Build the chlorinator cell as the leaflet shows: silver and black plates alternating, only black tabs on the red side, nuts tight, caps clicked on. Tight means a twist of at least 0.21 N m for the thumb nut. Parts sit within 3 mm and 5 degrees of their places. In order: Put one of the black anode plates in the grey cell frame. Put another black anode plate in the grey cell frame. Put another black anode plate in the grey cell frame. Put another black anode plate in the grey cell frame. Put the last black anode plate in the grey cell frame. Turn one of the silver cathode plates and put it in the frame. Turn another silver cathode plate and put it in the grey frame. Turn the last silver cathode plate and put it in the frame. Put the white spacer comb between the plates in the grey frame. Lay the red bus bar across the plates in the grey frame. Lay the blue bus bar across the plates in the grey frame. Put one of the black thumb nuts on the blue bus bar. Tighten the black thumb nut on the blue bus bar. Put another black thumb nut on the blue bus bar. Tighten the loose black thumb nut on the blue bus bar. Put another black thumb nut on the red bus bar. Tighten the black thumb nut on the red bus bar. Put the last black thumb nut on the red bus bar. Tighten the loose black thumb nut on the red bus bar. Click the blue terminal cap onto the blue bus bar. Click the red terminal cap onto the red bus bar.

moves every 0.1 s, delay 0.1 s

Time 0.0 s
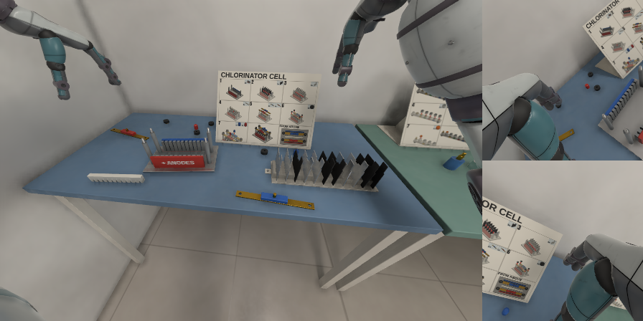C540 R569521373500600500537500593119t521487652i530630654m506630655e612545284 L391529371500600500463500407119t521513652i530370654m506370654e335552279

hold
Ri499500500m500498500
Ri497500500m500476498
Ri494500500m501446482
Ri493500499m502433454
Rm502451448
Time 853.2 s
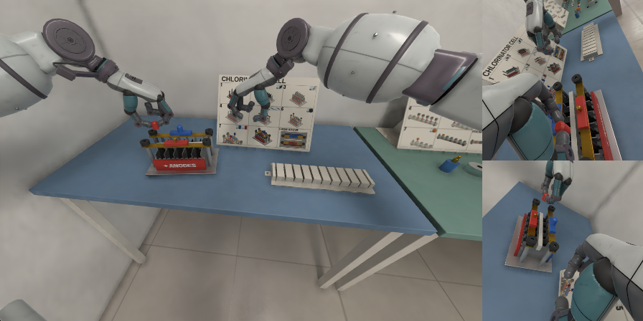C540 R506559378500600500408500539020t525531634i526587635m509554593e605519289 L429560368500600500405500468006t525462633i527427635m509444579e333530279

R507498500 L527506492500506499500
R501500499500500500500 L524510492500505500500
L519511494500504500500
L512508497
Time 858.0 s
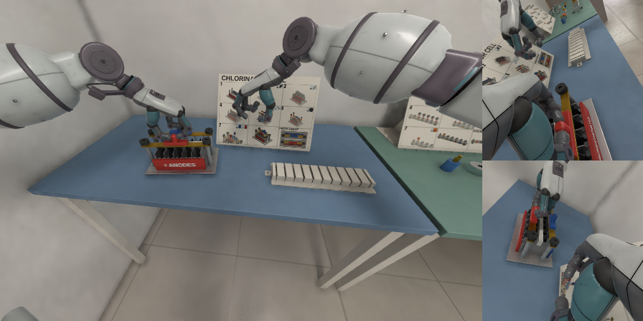C540 R509559378500600499408501540020t525531634i526587635m509554593e608519287 L443570365500600500403500477005t525461633i527427635m509445578e336531285

hold
L500502500t501487494i502513494
L500504500t501486494
Lt502486494
L500505500
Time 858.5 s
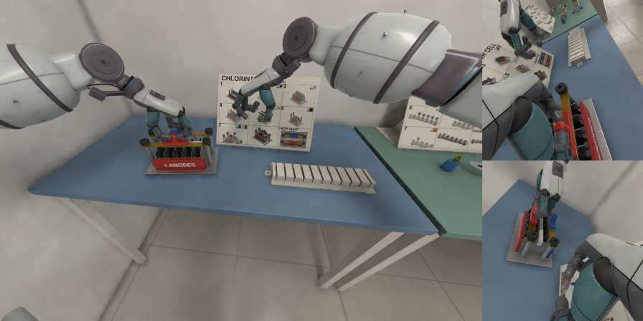C540 R509559378500600500408501540020t525531634i526587635m509554593e608519287 L443570365500600500403500477005t525461633i527427635m509445578e336531285

hold
L500506500
hold
R500500501
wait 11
L500502501
L500504500
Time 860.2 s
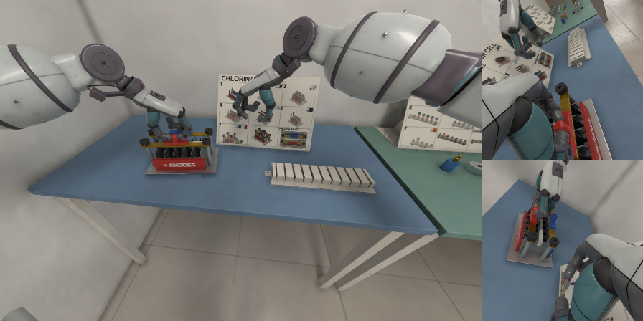C540 R509559378500600500408501540020t525531634i526587635m509554593e608519287 L443570365501600500403501477005t525461632i527427635m509445578e336531285

L500506500
hold
L500505500
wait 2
L499504500
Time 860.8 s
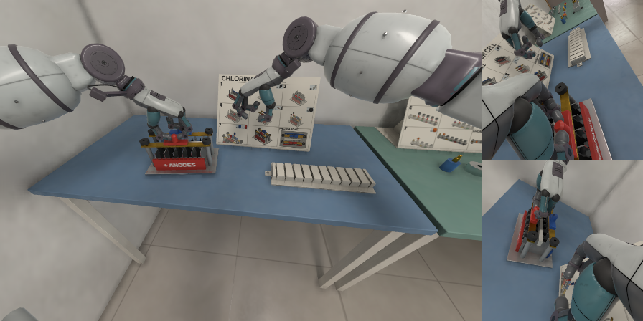C540 R509559378500600500408501540020t525531634i526587635m509554593e608519287 L443570365501600500403501477005t525461633i527427635m509445578e336531285

hold
hold
L500503501
hold
L500502500
hold
hold
L499501500
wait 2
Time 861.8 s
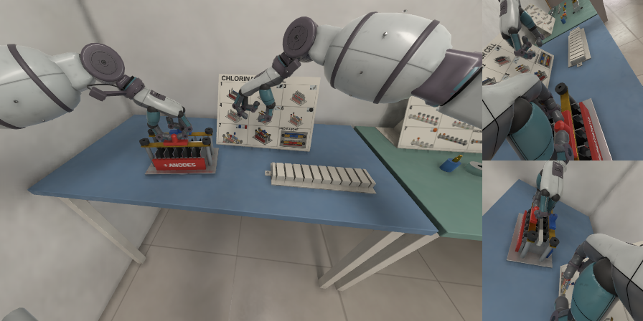C540 R509559378500600500408501540020t525531634i526587635m509554593e608519287 L443570365500600500403500477005t525461633i527427635m509445578e336531285

L500501500
L500500500
hold
hold
L500499500
hold
L499499500
hold
hold
Li503514492
L500498500
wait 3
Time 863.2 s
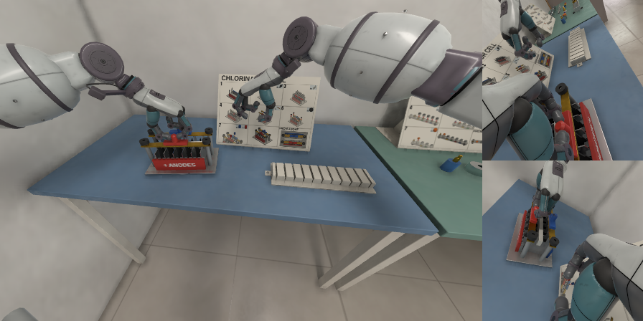C540 R509559378500600499408501540020t525531634i526587635m509554593e608519287 L443570365500600500403500477005t525461633i527427635m509445578e336531285

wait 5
L500500500
hold
hold
hold
Lt501488495i502512494
Lt501494498i501506498
Lt500501500i500501500
Li500499500
hold
Lt500500499i500499499
Lt500502499i500498499
Lt500506501i499493499m500501502
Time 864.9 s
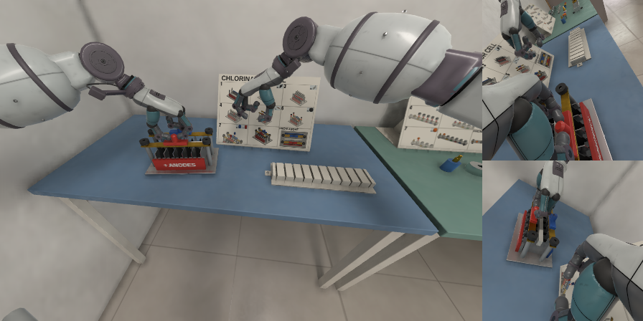C540 R509559378500600499408501540020t525531634i526587635m509554593e608519287 L443570365500600500403500477008t525463633i527425635m509445578e337531285

Lt500510502i498488500m500501507
Lt500507500m500502509
Lt500502499m500501509
Lt499498499i499499500m500500507
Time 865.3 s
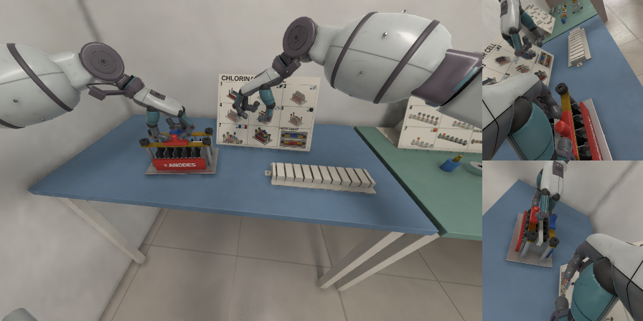C540 R509559378500600499408501540020t525531634i526587635m509554593e608519287 L443570365500600500403500477022t525472634i526414635m509446586e337531285

Lm500499505
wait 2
Lm500500501
hold
L500497499
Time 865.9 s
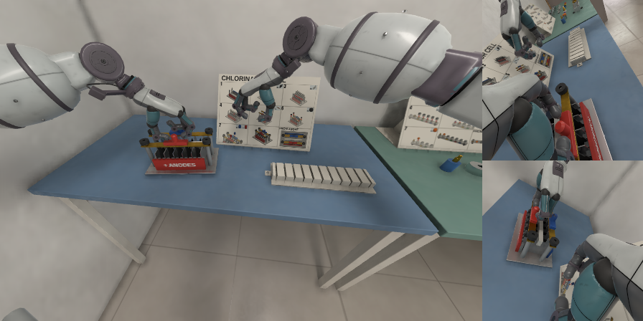C540 R509559378500600499408501540020t525531634i526587635m509554593e608519287 L443570365500600500403500477020t524470633i525413635m509446592e337531285

L500493499
L500487500
L499483500
L500480500
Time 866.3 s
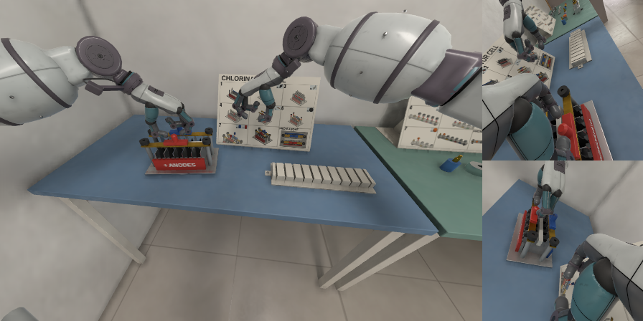C540 R509559378500600499408501540020t525531634i526587635m509554593e608519287 L443566365500600500403500477020t524470633i525413635m509446593e337530285

L500478501
L501476501
L501476501
L501483500
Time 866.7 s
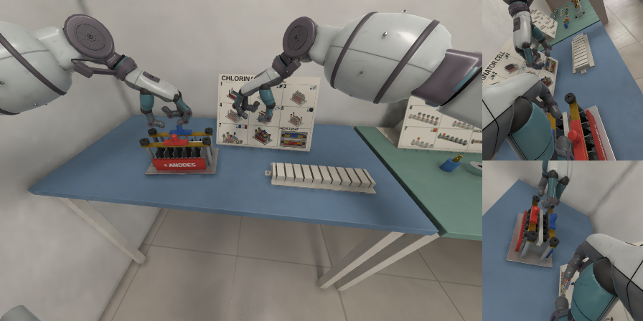C540 R509559378500600499408501540020t525531634i526587635m509554593e608519287 L443557365500600500403500477020t524470633i525413635m509446593e337529287

L500492500
L500498500
hold
Rt499498500i499501501e501504501 Lt500501500i500499500e501507502
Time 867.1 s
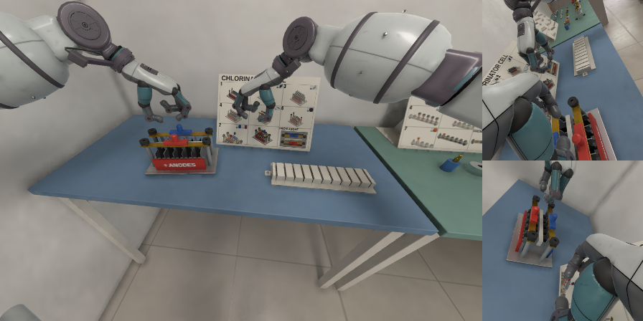C540 R509559378500600499408501540020t525531634i526587635m509554593e608519287 L443554365500600500403500477020t524470633i525413635m509446593e338529288

R503499498t499495499i499504500 L496500501t500505500i499496500
R507497494t499491503i498508503 L490499503500498500500t500508503i499493503
R512489490t497490509i498507507 L482496504500496500500t498510508i498493507
R516489485t496489514i497510514 L475497503500495500500t497510514i497490514
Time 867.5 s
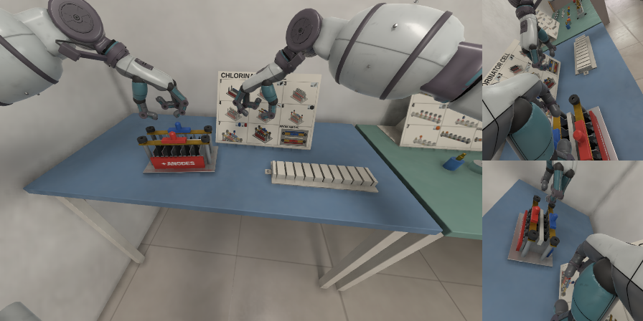C540 R511556376500600500408501540029t524524635i524593637m509554593e609518285 L440551365500600500403500475028t524476635i524408637m509446593e338528286

R518488483t498491515i498510516 L471497505500495500500t498509515i498492515
R519488484500501500500t501490511i499507510e519493484 L470498507500495500500t502509511i499489511
R517490487t503490506i500509505 L471498508500495500500t502509506e494501487
R513492490t502490502i500511501 L470497507500494501500t502512502i500489501
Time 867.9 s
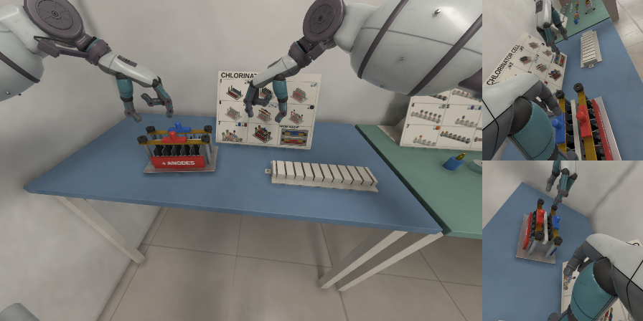C540 R518550369501600500409500541048t521511652i522604654m509554593e616515280 L428549367501600500405501468048t523488652i522395654m509446593e334529281

R507493493t500488501i500513501 L470495507500494501500t500512501i500488501
Rt499488500i500512500 L470499506499494501500t500513500i500487500
R501500501t499488499i500510499 L471498508500495500500t498512500i500489500
Rt499489498i500510498 L471498508500495500500t498512498i500490498
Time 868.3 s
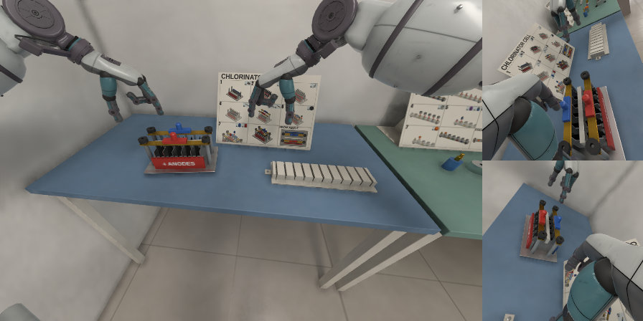C540 R521550367500600500409500541071t522496654i521621655m509554593e620514277 L416549371500600500408500460070t523503654i521380655m509446593e332530276

Rt499492498 L470499507500494500500t498508498i500493498
Rt500495499 L470498507500494500500i500496499
L470498507500495501500
L469498507500495501500t500501500
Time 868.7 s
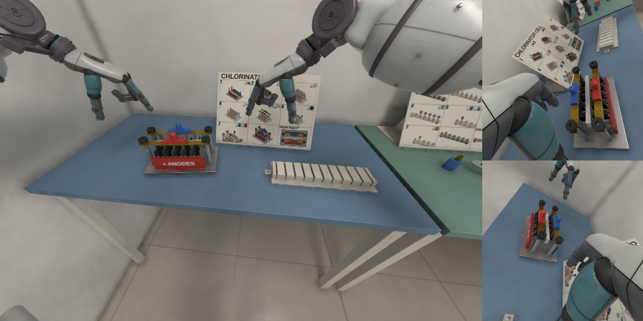C540 R521549367500600500409500541085t521487652i521629653m509554593e619514277 L404548374501600500412501453085t521513652i521370653m509446593e330531272

L469498507500494501500
L470498508500494500500
L470498508500494500500
L471497507500495501500
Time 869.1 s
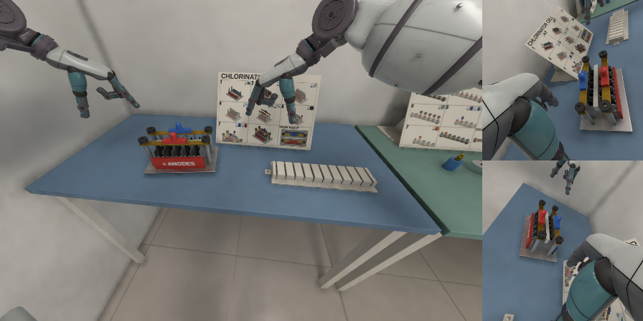C540 R521549367500600500409500541085t522486652i521629653m509554593e619514277 L391547377501600499416500446086t521514652i521371653m509446593e329531268

L475497506500495501500
L481498505
L489499503501498500500
Le500504500
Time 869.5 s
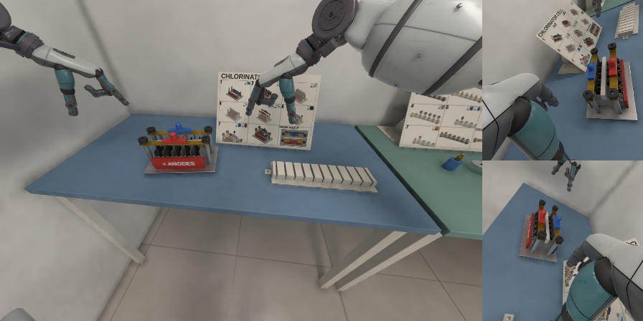C540 R521549367500600500409500541085t522486652i521629653m509554593e619514277 L382546379500600499419500442086t521514652i521371653m509446593e329531267

hold
hold
hold
hold
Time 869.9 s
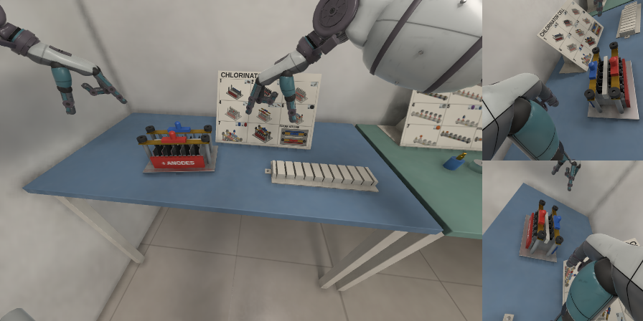C540 R521548367500600500409500541085t522486652i521629653m509554593e619514277 L381545379500600500419501441086t521514652i521371653m509446593e328531266

hold
hold
hold
hold
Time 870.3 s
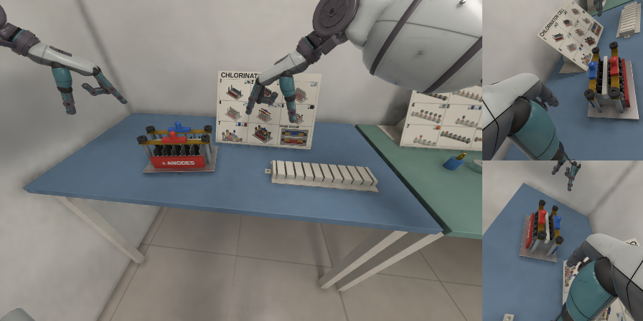C540 R521548367500600500409501541085t522486652i521629653m509554593e619514277 L381545379500600500419500441086t521514652i521371653m509446593e328531266

hold
hold
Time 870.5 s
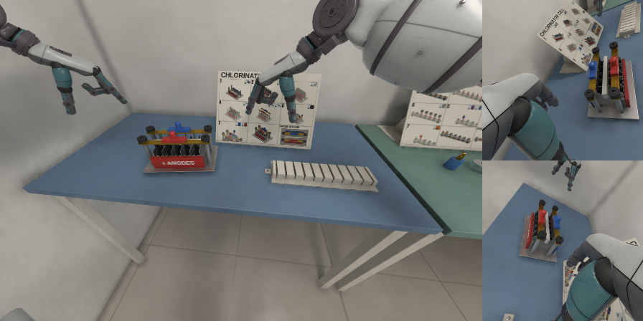C540 R521548367500600500409501541085t522486652i521629653m509554593e619514277 L381545379500600500419500441086t521514652i521371653m509446593e328531266

hold
hold
hold
hold
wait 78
done
